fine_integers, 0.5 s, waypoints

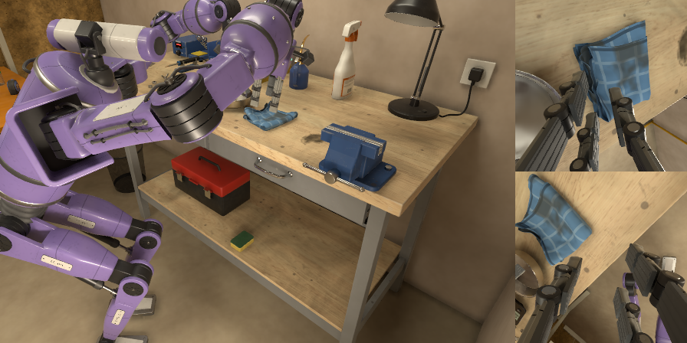R 597 -10 1047, -9 39 -92, -35 -88 -33, 45. L 570 227 999, 33 -33 -89, 58 -67 46, 20. Camera 517 -917 1397, 5 83 -55, 100 -6 0
59665,-1009,104745,-27181,4666,2272,4480,57036,22677,99857,25119,9529,2665,2001

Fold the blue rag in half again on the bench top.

62123,2823,102996,-27863,-255,2740,2687,57032,22665,99902,25109,9519,2659,2000
